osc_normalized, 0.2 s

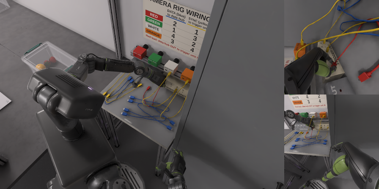R 311 -146 136, -14 61 -78, 98 22 0, 96, tips 15 -12 123, 21 106 124, 4 106 125, -13 107 122, -28 104 102. L 600 282 53, 56 20 -80, -33 94 0, 0, tips 19 -37 123, 17 -58 125, 6 -45 63, -10 -43 56, -22 -41 51. Base. Camera 61 -356 1085, 30 50 -81, 85 -53 -1

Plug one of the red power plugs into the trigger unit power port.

[-0.002, -0.003, 0.000, 0.000, 0.000, 0.000, -1.00, 0.000, 0.000, 0.000, 0.000, 0.000, 0.000, 0.000, 0.000, 0.000, 0.000, 0.000, 0.000, 0.000, 0.000, 0.000, 0.029, 0.030, 0.005, 0.002, -0.004, -0.048, 1.00, 0.000, 0.000, 0.000, 0.000, 0.000, 0.000, 0.000, 0.000, 0.000, 0.000, 0.000, 0.000, 0.000, 0.000, 0.000, 0.000, 0.000, 0.000]
